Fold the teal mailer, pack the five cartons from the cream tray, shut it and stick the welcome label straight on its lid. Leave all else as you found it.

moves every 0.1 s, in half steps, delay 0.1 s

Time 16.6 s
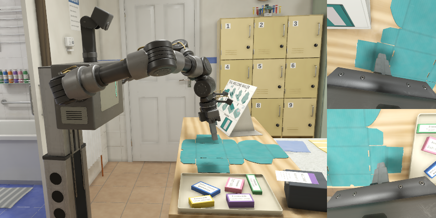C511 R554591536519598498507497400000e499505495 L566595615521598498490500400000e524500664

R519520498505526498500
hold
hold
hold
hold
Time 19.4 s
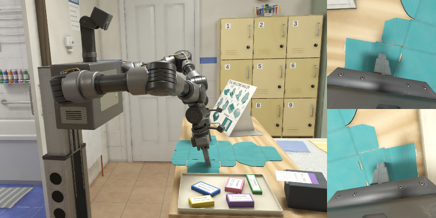C511 R545615531522598497484500401000e500522487 L558615610522598497484501401000e529515662

R497498497 L496502495
R498484496 L497488497
R501458497 L498464501
R502436499 L500438504
R501424502 L498424501
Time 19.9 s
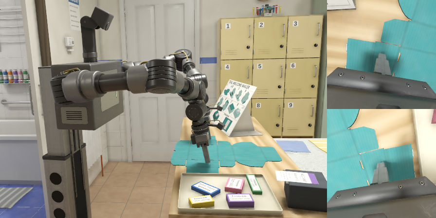C511 R545610530521598497484500401000e499519486 L558611609521598497484500401000e528513662

R501428502 L497428499
R501454502 L497454497e490464498
hold
R502500499
hold
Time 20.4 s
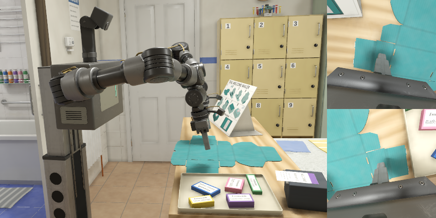C511 R545598530521598496484500401000e498511486 L557599609521598497484500401000e526504663

R500500500
hold
L500500500
R499500498
R499500498
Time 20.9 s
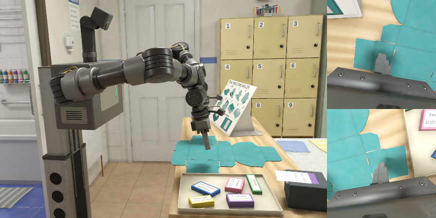C511 R545598530521598496484500401000e498511486 L557599609521598497484500401000e526504663

hold
hold
R491502535501500497540 L465502520501500506500
R486506572499498494540 L430504540502500514500
R482506607498498490540 L400504560503498521500
R483504617497498488540 L388502568504498523500e481492559
